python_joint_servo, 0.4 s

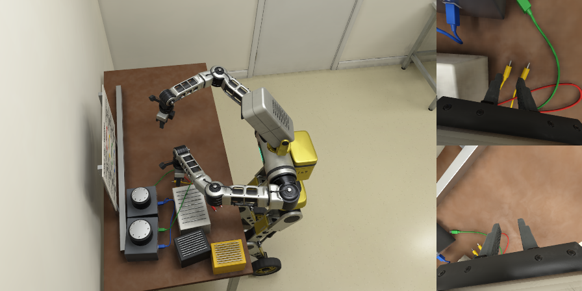R joints 108 52 -102 84 -88 88 -120, 527 -329 213, 15 -9 -98, -48 -87 0, 33. L joints 85 -9 -99 60 -99 86 -116, 484 -73 63, 11 14 -98, -9 -98 -15, 28. Torso joints 408. Base. Camera 508 894 1704, -13 -57 -81, -99 16 5
right.servo_j([1.880, 0.908, -1.776, 1.472, -1.541, 1.544, -2.088])
right.gripper.move(0.033)
left.servo_j([1.490, -0.154, -1.726, 1.045, -1.725, 1.497, -2.021])
left.gripper.move(0.028)
torso.move(0.408)
base.move(0.000, 0.000, 0.000)

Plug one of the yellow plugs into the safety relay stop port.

left.servo_j([1.440, -0.148, -1.730, 1.001, -1.723, 1.454, -2.026])
left.gripper.move(0.031)
